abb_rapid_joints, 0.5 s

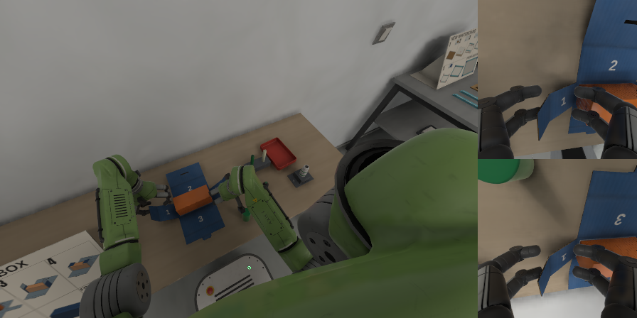R joints -10 -41 43 108 149 109 65, 396 -121 49, 34 14 -93, -4 99 13, 44, tips 18 -30 131, 18 30 131, -18 30 131, -18 -30 131. L joints -4 -21 81 39 141 130 -131, 468 132 54, -9 -14 -99, 0 -99 14, 44, tips 18 30 130, 18 -29 130, -18 -30 130, -18 30 130. Torso joints 716. Base. Camera 96 -32 751, 50 -25 -83, -45 -89 0
T_ROB_R: MoveAbsJ [-10.2,-40.6,43.4,108.2,149.2,109.2,65.1], vmax, fine, tool0;
T_ROB_R: g_MoveTo 44.3;
T_ROB_R: Set_thumb [18.3,-30.2,130.7];
T_ROB_R: Set_index [18.4,30.1,130.5];
T_ROB_R: Set_middle [-18.4,30.2,130.5];
T_ROB_R: Set_ring [-18.4,-29.9,130.7];
T_ROB_L: MoveAbsJ [-4.4,-20.7,80.7,38.9,141.4,129.9,-131.1], vmax, fine, tool0;
T_ROB_L: g_MoveTo 43.8;
T_ROB_L: Set_thumb [18.4,30.3,130.2];
T_ROB_L: Set_index [18.4,-29.4,130.3];
T_ROB_L: Set_middle [-18.4,-29.9,130.4];
T_ROB_L: Set_ring [-18.4,29.7,130.4];
Set_torso [715.6];
Set_base [0.0,0.0,0.0];

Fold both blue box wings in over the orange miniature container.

T_ROB_R: MoveAbsJ [-26.0,-44.9,38.9,119.7,145.6,95.8,84.8], vmax, fine, tool0;
T_ROB_R: g_MoveTo 88.7;
T_ROB_R: Set_thumb [18.2,-54.9,146.8];
T_ROB_R: Set_index [18.4,53.4,146.8];
T_ROB_R: Set_middle [-18.4,53.6,146.8];
T_ROB_R: Set_ring [-18.4,-61.3,148.8];
T_ROB_L: MoveAbsJ [-8.4,-17.1,84.3,34.2,137.3,137.8,-132.4], vmax, fine, tool0;
T_ROB_L: g_MoveTo 43.6;
T_ROB_L: Set_thumb [18.4,30.6,130.3];
T_ROB_L: Set_index [18.4,-29.7,130.4];
T_ROB_L: Set_middle [-18.4,-29.3,130.1];
T_ROB_L: Set_ring [-18.4,29.5,130.2];
Set_base [0.1,0.0,0.0];
